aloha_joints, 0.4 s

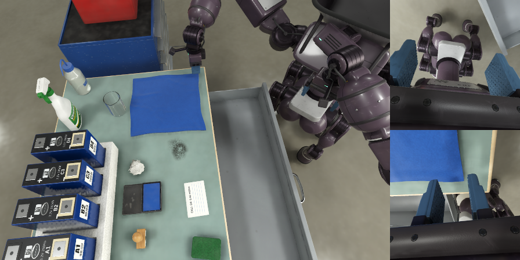R joints 102 134 -68 123 -67 67 -121, 566 -494 899, 7 7 -99, -68 -72 -10, 34. L joints 138 50 -44 124 119 -115 113, 528 43 1069, 0 0 -100, 0 -100 0, 94. Torso joints 30. Camera 1166 64 1763, -35 -35 -87, -64 76 -5
[2.417, 0.878, -0.761, 2.168, 2.075, -2.008, 1.978, 1.00, 1.782, 2.341, -1.182, 2.143, -1.168, 1.171, -2.110, 0.36, 0.030]

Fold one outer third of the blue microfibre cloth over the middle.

[2.416, 0.878, -0.761, 2.167, 2.075, -2.008, 1.977, 1.00, 1.754, 2.309, -1.214, 2.136, -1.202, 1.114, -2.110, 0.36, 0.030]
